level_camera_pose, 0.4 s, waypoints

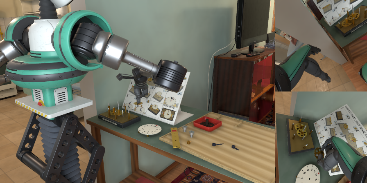R -16 441 1239, 1 100 0, -4 0 100, 3, tips 18 33 106, 18 58 108, 6 45 62, -10 43 56, -22 41 51. L -455 449 1377, -1 100 0, -68 0 -73, 96, tips 15 12 123, 21 -106 124, 4 -106 125, -13 -107 122, -28 -104 102. Base. Camera 1390, -1 29 96, 100 5 0
R496610560501600500496500600003t500500500i500500500m500500500r500500500l500500500 L386612594499600500432500427096t500500500i500500500m500500500r500500500l500500500 B500500500

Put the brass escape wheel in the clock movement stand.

R475608574501600500492500600000t501510495i502489494
